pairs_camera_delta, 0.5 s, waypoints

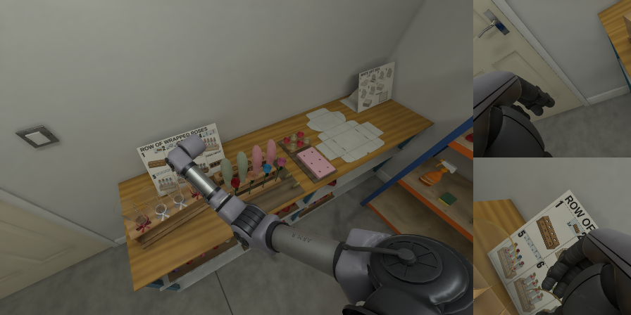R -232 50 803, 6 62 78, -81 -43 40, 23, tips 15 27 124, 22 65 125, 5 66 125, -11 41 63, -27 38 58. L -475 528 464, 0 62 79, 74 53 -41, 96, tips 15 12 123, 26 -105 124, 5 -106 125, -16 -106 122, -40 -102 103. Base. Head -48 52. Camera 944, 0 -61 -79

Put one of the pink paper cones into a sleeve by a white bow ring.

R: position x=+0 y=-6 z=-8 grip=+1 thumb thumb_x=+0 thumb_y=+0 thumb_z=+0 index index_x=+0 index_y=+0 index_z=+0 middle middle_x=+0 middle_y=+0 middle_z=+0 ring ring_x=+0 ring_y=+0 ring_z=+2 little little_x=+0 little_y=+0 little_z=+1 | base forward=+0 left=+0 turn_left=+0.0
